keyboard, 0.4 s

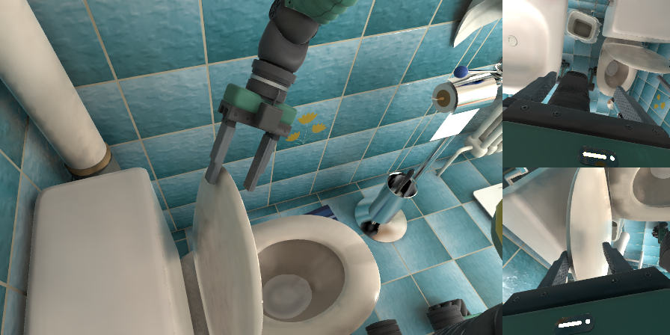R -23 442 291, -35 73 -59, 85 51 13, 62. L 80 155 -64, 0 100 0, -20 0 98, 110. Camera 1236, 2 81 58, 100 -2 0

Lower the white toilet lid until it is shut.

R> d71 f37 w21 k4 q7 j3
